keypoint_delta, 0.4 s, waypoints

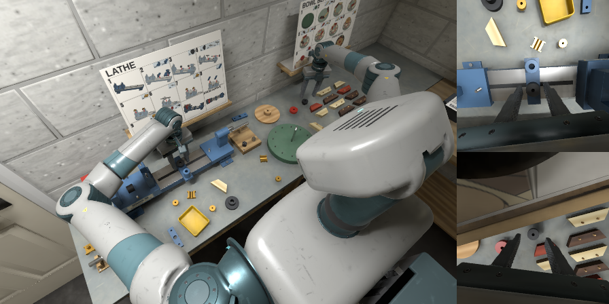R 441 856 989, -1 100 -1, 99 1 16, 59. L -187 827 528, 0 100 1, -77 0 -64, 51. Base. Camera 926, 1 82 58, 100 -1 0

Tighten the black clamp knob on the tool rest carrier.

R500500500 L500499501533501476465501521 B500500500
